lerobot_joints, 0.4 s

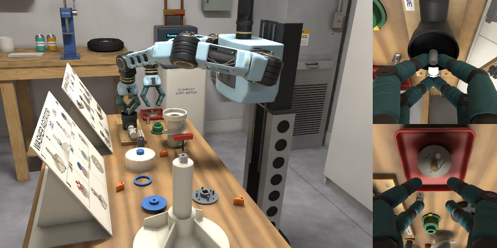R joints 88 84 -96 128 -86 75 43, 365 -267 73, 0 21 -98, -100 0 0, 32, tips 18 -24 131, 19 24 131, -19 23 131, -19 -24 131. L joints 105 -7 -115 62 -55 59 59, 497 -138 102, 0 -29 -96, 100 1 0, 6, tips 19 9 130, 19 -13 130, -19 -7 130, -19 4 130. Torso joints 622. Base. Camera 636 1230 568, -26 -89 -37, -96 27 2
{"right_j1.pos": 87.8, "right_j2.pos": 83.6, "right_j3.pos": -95.9, "right_j4.pos": 128.1, "right_j5.pos": -86.4, "right_j6.pos": 75.3, "right_j7.pos": 43.1, "right_grip.pos": 29, "right_thumb_x.pos": 18.5, "right_thumb_y.pos": -24.4, "right_thumb_z.pos": 131.3, "right_index_x.pos": 18.6, "right_index_y.pos": 23.7, "right_index_z.pos": 131.2, "right_middle_x.pos": -18.6, "right_middle_y.pos": 23.5, "right_middle_z.pos": 130.7, "right_ring_x.pos": -18.6, "right_ring_y.pos": -23.7, "right_ring_z.pos": 131.0, "left_j1.pos": 104.5, "left_j2.pos": -7.2, "left_j3.pos": -115.4, "left_j4.pos": 61.8, "left_j5.pos": -54.6, "left_j6.pos": 59.3, "left_j7.pos": 58.8, "left_grip.pos": 5, "left_thumb_x.pos": 18.6, "left_thumb_y.pos": 8.8, "left_thumb_z.pos": 130.1, "left_index_x.pos": 18.6, "left_index_y.pos": -13.2, "left_index_z.pos": 130.3, "left_middle_x.pos": -18.6, "left_middle_y.pos": -7.4, "left_middle_z.pos": 130.1, "left_ring_x.pos": -18.6, "left_ring_y.pos": 3.5, "left_ring_z.pos": 130.2, "t1.pos": 622.0, "forward.pos": 0.0, "left.pos": 0.0, "turn_left.pos": 0.0}

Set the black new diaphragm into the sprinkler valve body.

{"right_j1.pos": 87.8, "right_j2.pos": 83.6, "right_j3.pos": -95.9, "right_j4.pos": 128.2, "right_j5.pos": -86.4, "right_j6.pos": 75.3, "right_j7.pos": 43.2, "right_grip.pos": 29, "right_thumb_x.pos": 18.5, "right_thumb_y.pos": -23.7, "right_thumb_z.pos": 131.3, "right_index_x.pos": 18.6, "right_index_y.pos": 23.4, "right_index_z.pos": 131.3, "right_middle_x.pos": -18.6, "right_middle_y.pos": 23.3, "right_middle_z.pos": 130.6, "right_ring_x.pos": -18.6, "right_ring_y.pos": -24.2, "right_ring_z.pos": 131.0, "left_j1.pos": 104.6, "left_j2.pos": -7.0, "left_j3.pos": -115.5, "left_j4.pos": 62.3, "left_j5.pos": -54.7, "left_j6.pos": 59.0, "left_j7.pos": 59.0, "left_grip.pos": 7, "left_thumb_x.pos": 18.5, "left_thumb_y.pos": 11.0, "left_thumb_z.pos": 129.9, "left_index_x.pos": 18.6, "left_index_y.pos": -15.1, "left_index_z.pos": 130.4, "left_middle_x.pos": -18.6, "left_middle_y.pos": -9.5, "left_middle_z.pos": 130.2, "left_ring_x.pos": -18.6, "left_ring_y.pos": 5.5, "left_ring_z.pos": 130.1, "t1.pos": 622.0, "forward.pos": 0.0, "left.pos": 0.1, "turn_left.pos": 0.0}
